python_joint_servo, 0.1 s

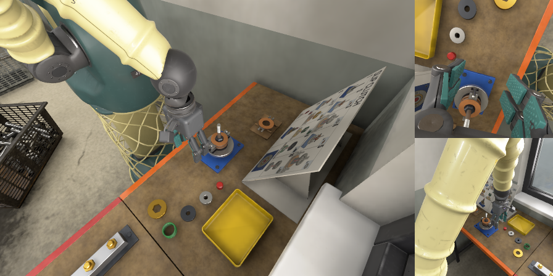R joints 153 8 22 122 -28 -39 -53, 600 -93 155, 0 0 -100, -100 -3 0, 68. Torso joints 608. Base. Camera 874 -261 588, -47 40 -79, 71 70 -7
arm.servo_j([2.670, 0.146, 0.385, 2.122, -0.486, -0.678, -0.922])
arm.gripper.move(0.068)
torso.move(0.608)
base.move(0.000, 0.000, 0.000)

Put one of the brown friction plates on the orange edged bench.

arm.servo_j([2.675, 0.112, 0.445, 2.091, -0.445, -0.711, -0.894])
